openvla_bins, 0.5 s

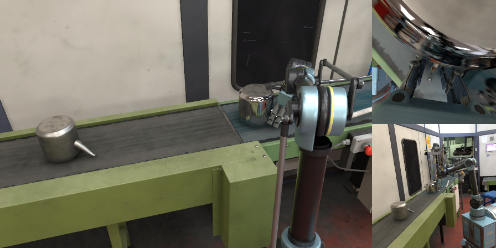R 389 -23 1459, -16 73 66, 55 -49 68, 39. Camera 843, -6 -83 -55

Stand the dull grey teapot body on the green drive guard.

131 112 113 128 128 128 84
